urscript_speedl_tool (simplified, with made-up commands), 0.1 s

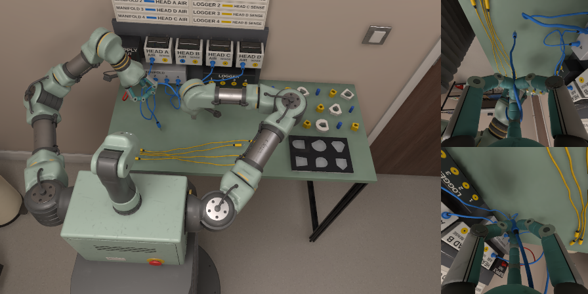R -54 1000 804, -7 86 51, -84 23 -50, 9, tips 0 -13 146, 11 6 146, -11 6 145. L -201 921 785, 43 90 -1, -37 19 91, 0, tips 0 9 133, 7 -4 134, -4 -3 133. Base. Camera 2035, 4 85 53, 100 -5 0

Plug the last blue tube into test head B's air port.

right: speedl(in_tool([-0.092, -0.024, -0.036, 0.46, -0.22, -0.54]), a=5)
right: rq_move(255)
right: set_thumb([0.000, 0.000, 0.000])
right: set_index([0.000, 0.000, 0.000])
right: set_middle([0.000, 0.000, 0.000])
left: speedl(in_tool([0.035, 0.017, -0.009, -0.02, 0.00, -0.30]), a=5)
left: rq_move(255)
left: set_thumb([0.000, 0.000, 0.000])
left: set_index([0.000, 0.000, 0.000])
left: set_middle([0.000, 0.000, 0.000])
set_base([0.000, 0.000, 0.00])
